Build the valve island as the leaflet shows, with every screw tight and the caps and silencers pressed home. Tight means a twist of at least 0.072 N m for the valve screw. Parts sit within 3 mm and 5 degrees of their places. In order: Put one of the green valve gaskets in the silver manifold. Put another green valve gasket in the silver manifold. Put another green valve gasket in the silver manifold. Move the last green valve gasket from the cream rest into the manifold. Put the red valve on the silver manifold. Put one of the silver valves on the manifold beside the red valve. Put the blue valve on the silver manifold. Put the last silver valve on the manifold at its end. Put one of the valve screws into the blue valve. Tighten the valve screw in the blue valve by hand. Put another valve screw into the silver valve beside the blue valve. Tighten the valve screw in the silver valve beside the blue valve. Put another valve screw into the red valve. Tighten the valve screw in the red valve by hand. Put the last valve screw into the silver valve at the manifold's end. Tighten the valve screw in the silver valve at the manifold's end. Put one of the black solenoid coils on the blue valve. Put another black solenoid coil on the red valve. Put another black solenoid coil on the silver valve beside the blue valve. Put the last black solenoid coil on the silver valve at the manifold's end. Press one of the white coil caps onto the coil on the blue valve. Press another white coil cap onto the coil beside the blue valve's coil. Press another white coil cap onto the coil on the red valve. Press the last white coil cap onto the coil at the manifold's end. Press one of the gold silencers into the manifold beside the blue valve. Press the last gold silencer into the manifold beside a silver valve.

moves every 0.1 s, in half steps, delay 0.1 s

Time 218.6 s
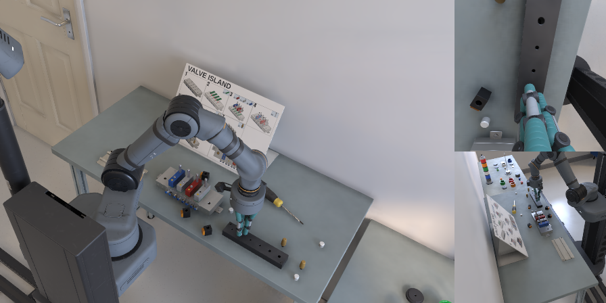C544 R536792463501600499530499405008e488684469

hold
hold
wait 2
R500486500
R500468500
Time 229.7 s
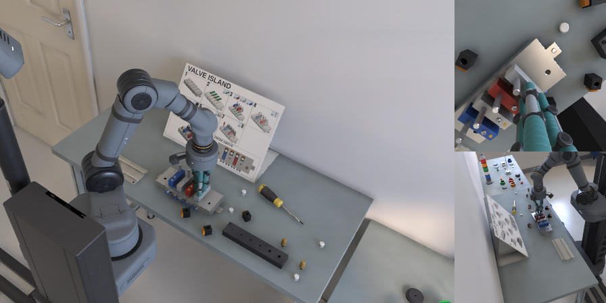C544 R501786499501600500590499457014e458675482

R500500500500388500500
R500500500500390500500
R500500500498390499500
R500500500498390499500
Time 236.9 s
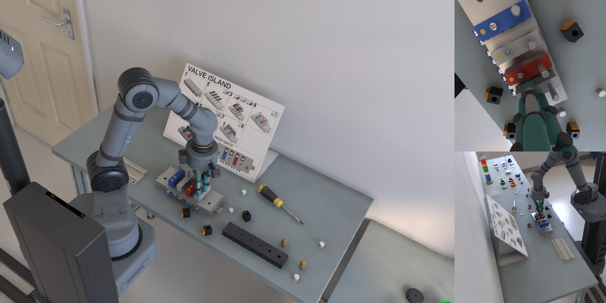C544 R501786499501600500521500598015e459674482

R500500500
hold
hold
R500500500500524500485
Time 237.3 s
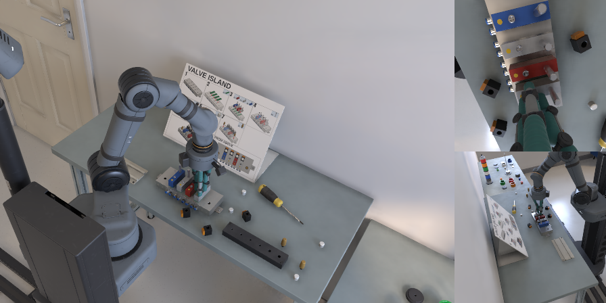C544 R501786499501600500505500600015e459674482

R500500500500550500500
R500500500500578500500
R500500500500600500500
R500500500500610500500
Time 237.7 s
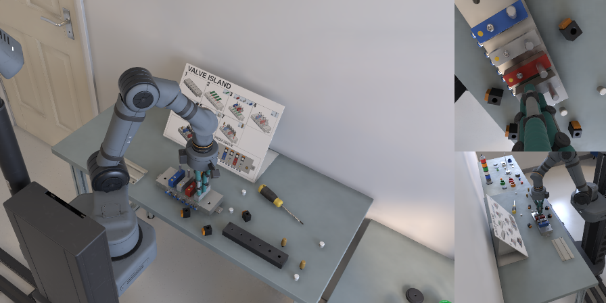C544 R501786499501600500539500592009e459674482

R500500500500610500500
R501500498500610500500
R501500498502610501500
R501500498500612500500
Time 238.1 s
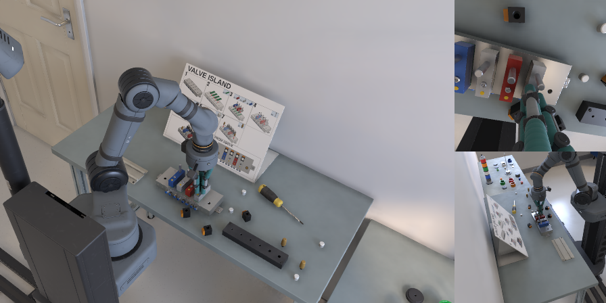C544 R501786499501600500594499534007e459675482

R500500500500612500500
R500500500501610498500e492506499
R501500498501610498500
R501500498500610500500
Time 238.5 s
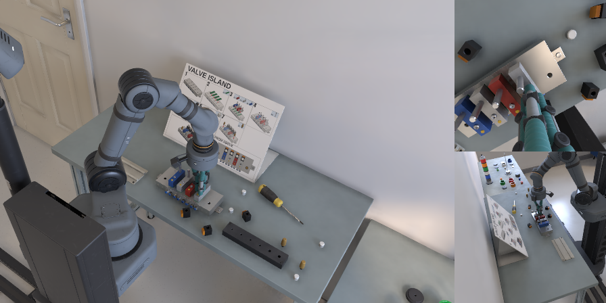C544 R501786499500600500588500453007e458675482

R500500500500610500500
R500500500500610500500
R500500500500610500500
R500500500500612500500
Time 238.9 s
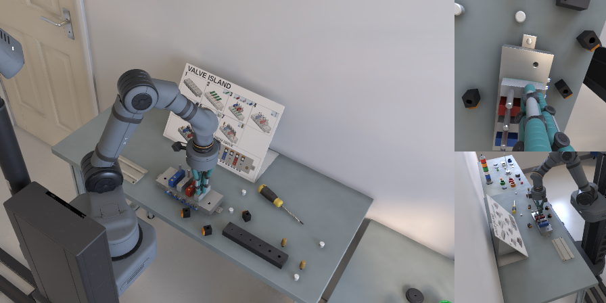C544 R501786499501600500524500403007e458676482

R500500500500612500500
R500500500500610500500
R500500500500610500500
R500500500500610500500
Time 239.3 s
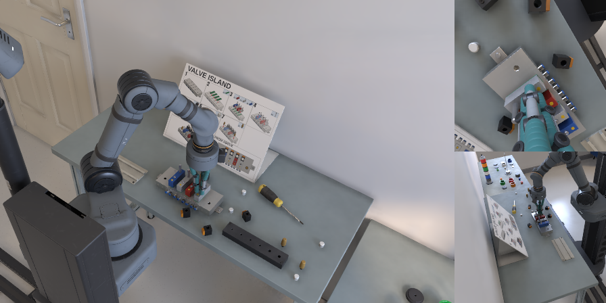C544 R501786499500600500436500423007e458676482

R500500500500612500500
R500500500500612500500
R500500500498610499500
R500500500498610499500
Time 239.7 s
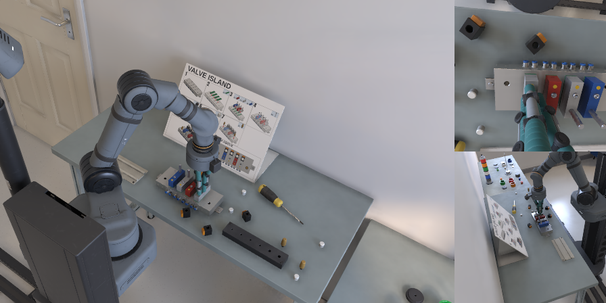C544 R501786499500600500401500486007e458676482

R500500500500610500500
R500500500500612500500
R500498500500608500500
R500498500500586500500
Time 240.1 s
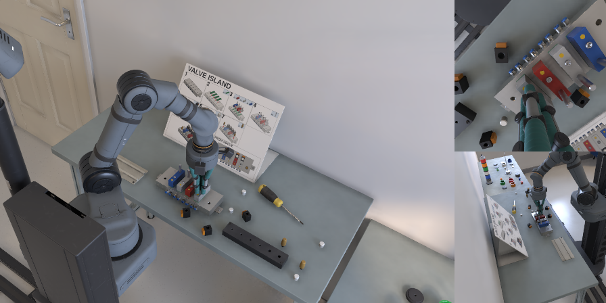C544 R501786499500600500423500564007e458676482

R500498500500558500510e493508495
R500498500500510500507
R500498500500464500500
R502502501500426500500
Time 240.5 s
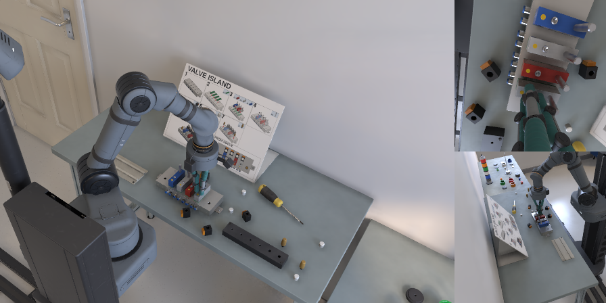C544 R501786499500600500455500589012e457677481

R502502501500400500500
R500500500500390500500
R498500499500390500500
R498500499500388500500
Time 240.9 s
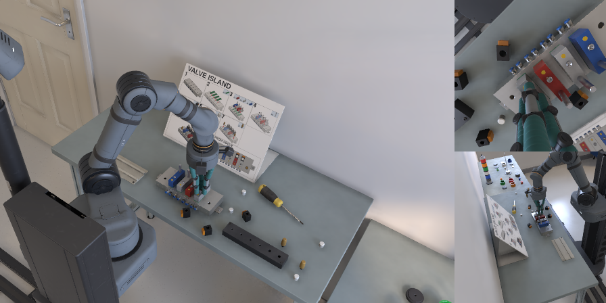C544 R502786499501600500409501542014e457677481

R500500500500388500500
R502500501500390500500
R500500500500390500500
R500500500499390502500
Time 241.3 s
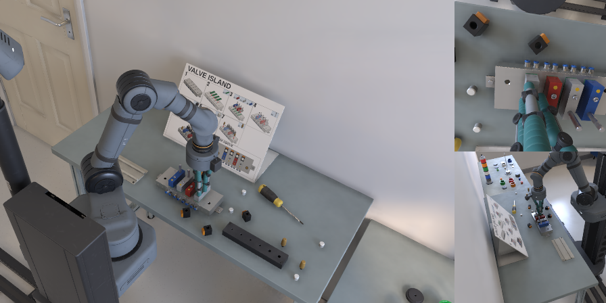C544 R501786499501600500413501451014e457676482

R500500500499390502500
R500500500500390500500
R500500500500390500500
R500500500500388500500e497506501
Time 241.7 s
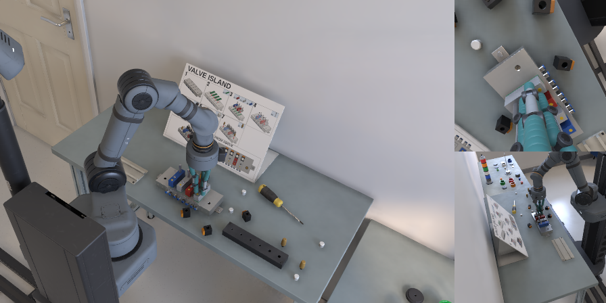C544 R501786499501600500467500406015e458675482

R501500498499390502500
R499500497500390500500
R500500500500388500500
R501500503499390502500
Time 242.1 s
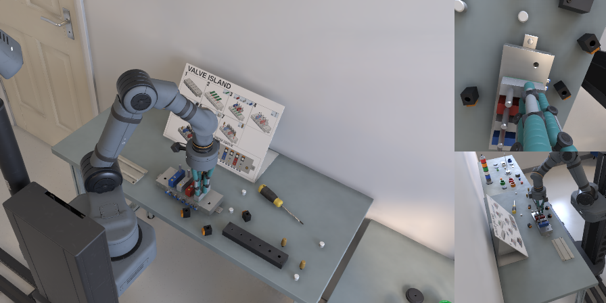C544 R501786499501600500548500412014e458676482

R500500500500390500500
R498500499500390500500
R500500500500390500500
R502500501500388500500e502502501
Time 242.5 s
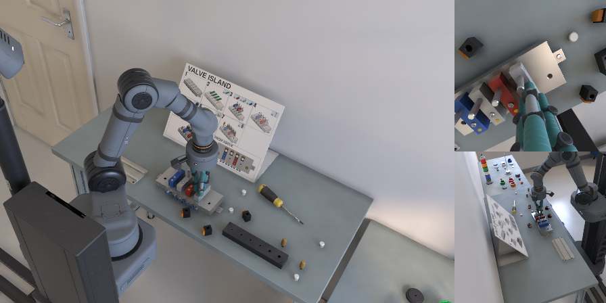C544 R501786499501600500599499487014e458675482

R500500500499390502500
R498500499498390499500
R500500500500390500500
R500500500500390500500
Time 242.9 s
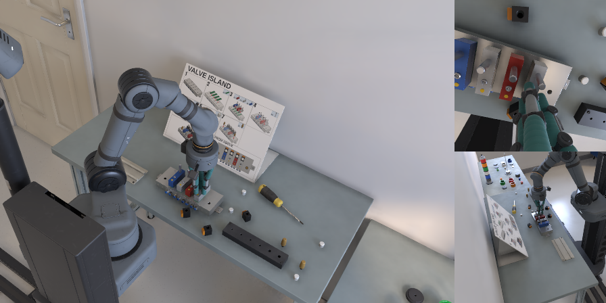C544 R501786499501600500576499565014e459674482

R500500500500392500500
R500500500500412500500
R500500500500436500500
R500500500500466500500
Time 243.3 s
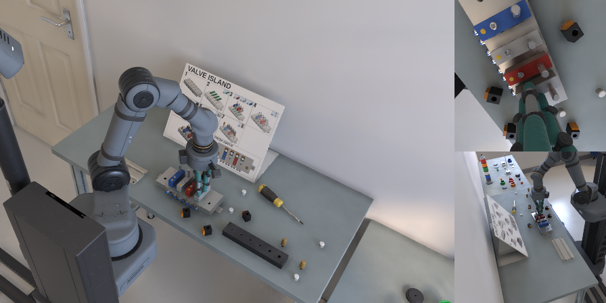C544 R501786499501600500521500598014e459674482

hold
R500500500
hold
R500500500500504500486
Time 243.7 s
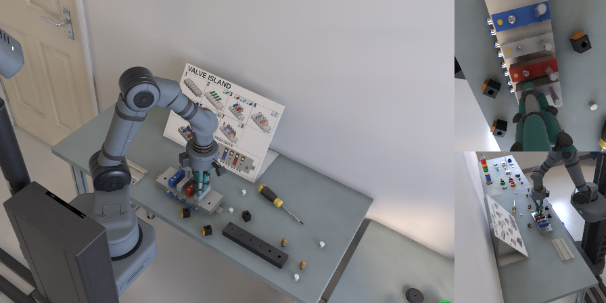C544 R501786499501600500506500600014e459674482

R500500500500524500500
R500500500500548500500
R500500500500576500500e494506500
R500500500500600500500
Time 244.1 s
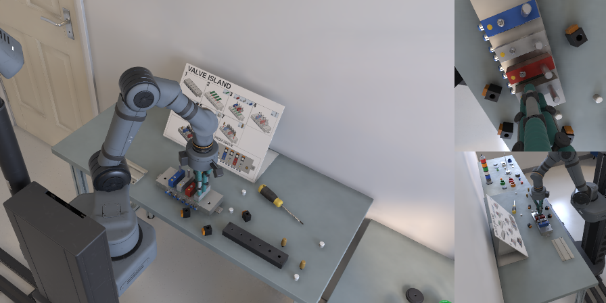C544 R501786499501600500524499597008e459674482

R500500500500608500500
R500500500500610500500
R500500500500612500500
R500500500500610500500
